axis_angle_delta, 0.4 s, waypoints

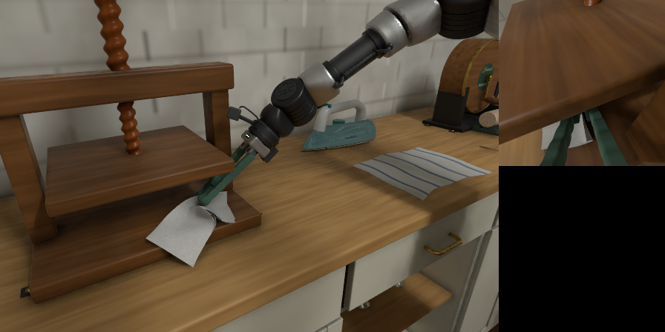R 538 -577 61, 74 -14 -66, -19 -98 0, 2. Camera 740 -28 372, -45 -80 -39, -87 50 -2

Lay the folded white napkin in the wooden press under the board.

position: 0.1 -2.7 -0.5; rotation: -0.03 0.00 -1.00 6.9; gripper: 0.0
